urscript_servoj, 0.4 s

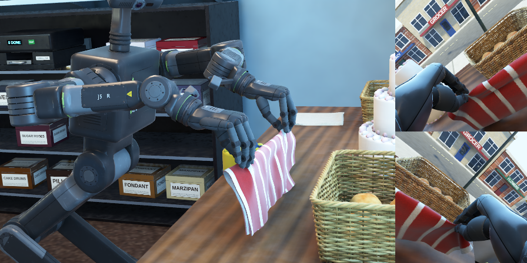R joints -31 97 44 93 78 -34 18, 577 -524 970, 40 -3 -91, 91 -3 40, 0, tips 15 42 124, 22 52 126, 3 49 126, -13 47 122, -27 49 109. L joints 107 -17 -91 64 -140 77 -98, 595 -225 966, 38 -4 -93, -92 10 -38, 0, tips 15 -38 124, 22 -51 126, 5 -51 126, -13 -47 122, -28 -49 109. Torso joints 187. Camera 900 -1663 1315, -34 91 -23, 94 33 -6
servoj([-0.5436, 1.6869, 0.7705, 1.6264, 1.3630, -0.5965, 0.3223]) # right
rq_move(255) # right
set_thumb([0.015, 0.042, 0.124]) # right
set_index([0.022, 0.052, 0.126]) # right
set_middle([0.003, 0.049, 0.126]) # right
set_ring([-0.013, 0.047, 0.122]) # right
set_little([-0.027, 0.049, 0.109]) # right
servoj([1.8736, -0.3018, -1.5855, 1.1097, -2.4365, 1.3482, -1.7160]) # left
rq_move(255) # left
set_thumb([0.015, -0.038, 0.124]) # left
set_index([0.022, -0.051, 0.126]) # left
set_middle([0.005, -0.051, 0.126]) # left
set_ring([-0.013, -0.047, 0.122]) # left
set_little([-0.028, -0.049, 0.109]) # left
set_torso([0.187])

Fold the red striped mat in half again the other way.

servoj([-0.5436, 1.6871, 0.7704, 1.6266, 1.3614, -0.5962, 0.3233]) # right
rq_move(254) # right
set_thumb([0.022, 0.087, 0.096]) # right
set_index([0.017, 0.023, 0.111]) # right
set_middle([0.005, 0.035, 0.118]) # right
set_ring([-0.012, 0.047, 0.122]) # right
set_thumb([0.021, -0.083, 0.097]) # left
set_index([0.017, -0.022, 0.110]) # left
set_middle([0.005, -0.037, 0.118]) # left
